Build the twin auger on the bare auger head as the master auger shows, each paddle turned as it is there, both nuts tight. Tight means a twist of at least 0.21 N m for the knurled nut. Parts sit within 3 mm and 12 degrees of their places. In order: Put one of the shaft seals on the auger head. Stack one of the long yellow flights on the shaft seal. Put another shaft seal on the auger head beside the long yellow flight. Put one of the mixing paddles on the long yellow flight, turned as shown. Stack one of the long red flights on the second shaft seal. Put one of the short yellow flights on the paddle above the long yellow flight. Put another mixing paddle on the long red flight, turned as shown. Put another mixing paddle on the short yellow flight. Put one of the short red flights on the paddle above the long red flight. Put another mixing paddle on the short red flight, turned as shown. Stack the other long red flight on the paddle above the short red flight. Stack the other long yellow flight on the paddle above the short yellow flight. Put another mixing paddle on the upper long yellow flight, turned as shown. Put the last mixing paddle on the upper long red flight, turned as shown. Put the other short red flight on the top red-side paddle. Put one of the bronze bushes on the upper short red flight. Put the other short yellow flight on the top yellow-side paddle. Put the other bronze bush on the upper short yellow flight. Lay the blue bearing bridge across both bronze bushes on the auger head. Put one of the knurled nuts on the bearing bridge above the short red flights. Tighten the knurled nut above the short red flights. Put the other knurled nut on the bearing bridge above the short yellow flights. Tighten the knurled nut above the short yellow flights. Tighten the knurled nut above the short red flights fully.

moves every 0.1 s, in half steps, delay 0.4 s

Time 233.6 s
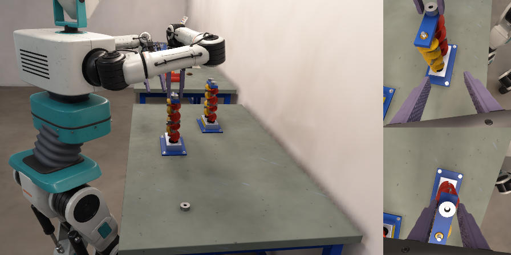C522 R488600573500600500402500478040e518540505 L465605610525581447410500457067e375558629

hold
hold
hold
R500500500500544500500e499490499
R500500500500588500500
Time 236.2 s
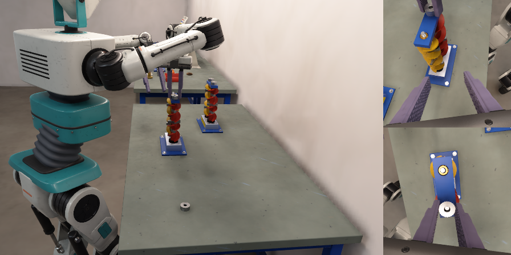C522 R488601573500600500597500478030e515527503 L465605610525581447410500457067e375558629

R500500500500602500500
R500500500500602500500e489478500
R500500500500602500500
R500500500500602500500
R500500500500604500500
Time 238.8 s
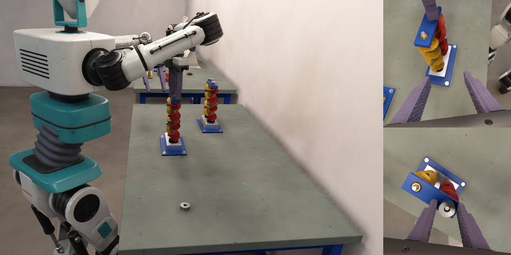C522 R488601573500600499561500421040e514524504 L465605610525581447410500457067e375558629

R500500500500402500500
R500500500500402500500
R500500500500402500500
R500500500500400500500e503510500
R500500500500400500500
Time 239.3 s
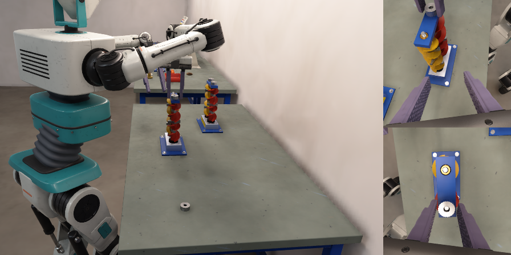C522 R488601573500600500600500504040e515528504 L465605610525581447410500457067e375558629

R500500500500402500500
R500500500500402500500
R500500500500408500500
R500500500499444501500
R500500500499482501500
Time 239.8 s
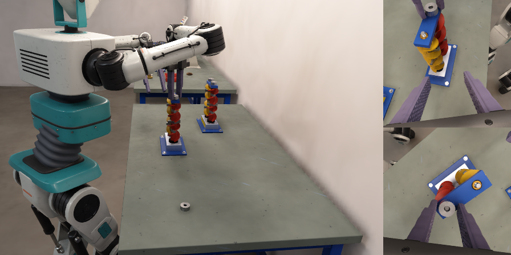C522 R488601573501600500554500584040e516532504 L465605610525581447410500457067e375558629

R499500501500498500500
R500500500500500500477
hold
hold
hold
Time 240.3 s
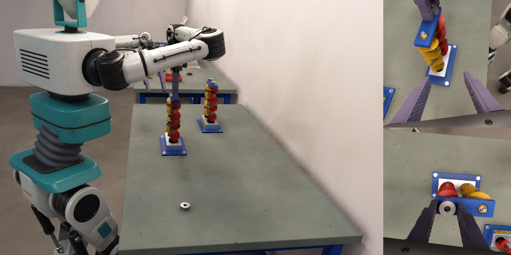C522 R488601573500600500494500600040e517535504 L465605610525581447410500457067e375558629

hold
hold
R500500500500544500500e496484499
R500500500500588500500
R500500500500600500500
R500500500500600500500
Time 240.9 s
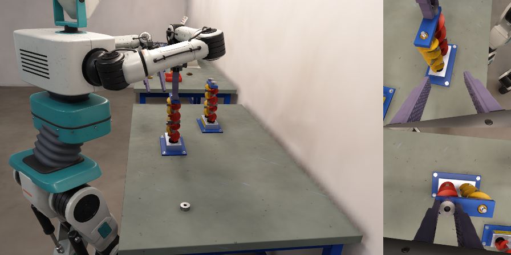C522 R488601573500600500494500600029e517535504 L465605610525581447410500457067e375558629

R500500500500600500500
R500500500499600499500
R500500500499600499500e493482501
R501500501500602500500
R501500501500602500500
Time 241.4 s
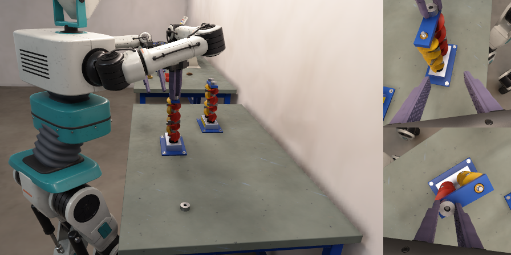C522 R488601573500600500561500579028e516532504 L465605610525581447410500457067e375558629

R501500501500600500500
R501500501500600500500e492478500
R501500501499600499500
R501500501499602499500
R501500501499602499500
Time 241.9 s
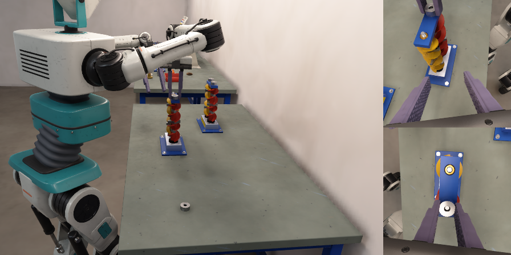C522 R488601573500600500600500494028e515528503 L465605610525581447410500457067e375558629

R501500501499600499500
R503500500499600499500
R500500500500496500500
hold
hold
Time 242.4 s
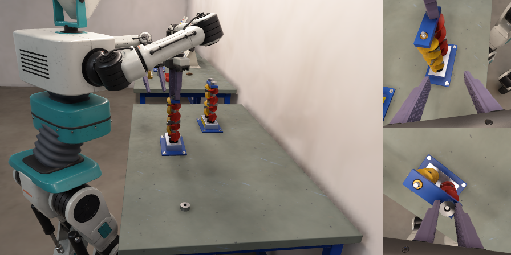C522 R488601573499600500551500414028e513524503 L465605610525581447410500457067e375558629

hold
hold
R500500500500516500500
R500500500500532500500
R500500500500538500500
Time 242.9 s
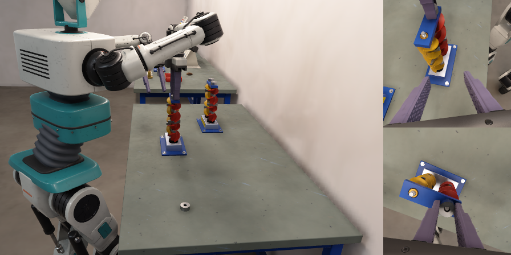C522 R488601573499600500537500407029e513523503 L465605610525581447410500457067e375558629

R500500500500536500512
R500500500500522500500
R500500500500508500500
hold
R500500500500502500500
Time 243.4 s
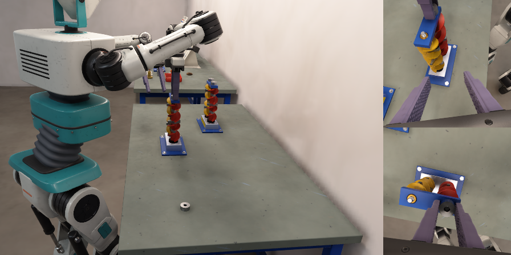C522 R488601573499600500517500401031e513523503 L465605610525581447410500457067e375558629

hold
hold
hold
R525496503500498500500e501498493
R550494499500494500500e507502485
R555502476500484500500e517510463
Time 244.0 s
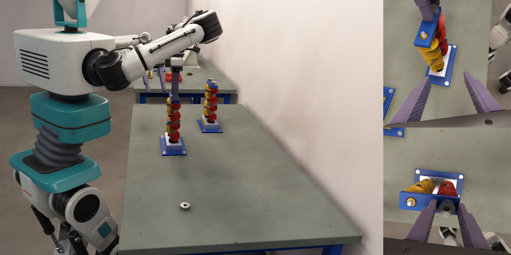C522 R488601573499600500510500400042e513522503 L465605610525581447410500457067e375558629

R551514449500472500505e523518444
R537524432500466500500e525522431
R523526427500464500500
R513528425500466500500
R509530424499466499500
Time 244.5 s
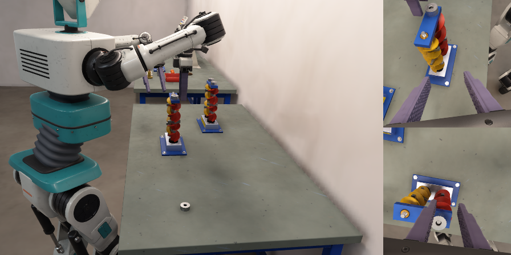C522 R498601570499600500519500402042e515523499 L465605610525581447410500457067e375558629

R508532422499466499500
R505532422500466500500
R502532422500466500500
R502532422497466500500
R501532424497466500500
